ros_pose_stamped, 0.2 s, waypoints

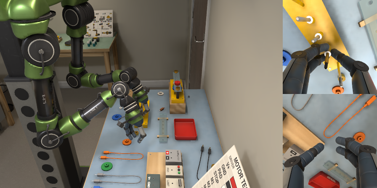R 373 -163 116, 0 -1 -100, -77 64 -1, 24, tips 0 -21 146, 12 20 146, -12 20 146. L 376 115 56, 1 7 -100, 83 -56 -4, 0, tips 0 9 145, 12 -10 147, -12 -7 146. Base. Camera 499 -1005 851, -9 85 -51, 100 7 -5
right_pose: {position: {x: 0.3731, y: -0.1628, z: 0.1163}, orientation: {x: 0.424, y: -0.906, z: 0.004, w: 0.000}}
right_gripper: {position: 0.0239}
right_thumb: {thumb_x: 0.0000, thumb_y: -0.0209, thumb_z: 0.1456}
right_index: {index_x: 0.0115, index_y: 0.0203, index_z: 0.1464}
right_middle: {middle_x: -0.0115, middle_y: 0.0199, middle_z: 0.1463}
left_pose: {position: {x: 0.3763, y: 0.1149, z: 0.0558}, orientation: {x: -0.884, y: -0.467, z: -0.020, w: 0.031}}
left_gripper: {position: 0.0004}
left_thumb: {thumb_x: 0.0000, thumb_y: 0.0091, thumb_z: 0.1452}
left_index: {index_x: 0.0115, index_y: -0.0098, index_z: 0.1467}
left_middle: {middle_x: -0.0115, middle_y: -0.0069, middle_z: 0.1464}
base: {forward: 0.0000, left: 0.0000, turn_left: 0.000}

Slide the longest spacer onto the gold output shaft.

right_pose: {position: {x: 0.3732, y: -0.1631, z: 0.1162}, orientation: {x: 0.424, y: -0.906, z: 0.004, w: 0.000}}
right_gripper: {position: 0.0240}
right_thumb: {thumb_x: 0.0000, thumb_y: -0.0208, thumb_z: 0.1455}
right_index: {index_x: 0.0115, index_y: 0.0208, index_z: 0.1464}
right_middle: {middle_x: -0.0115, middle_y: 0.0204, middle_z: 0.1464}
left_gripper: {position: 0.0000}
left_thumb: {thumb_x: 0.0000, thumb_y: 0.0102, thumb_z: 0.1452}
left_index: {index_x: 0.0115, index_y: -0.0088, index_z: 0.1467}
left_middle: {middle_x: -0.0115, middle_y: -0.0059, middle_z: 0.1464}
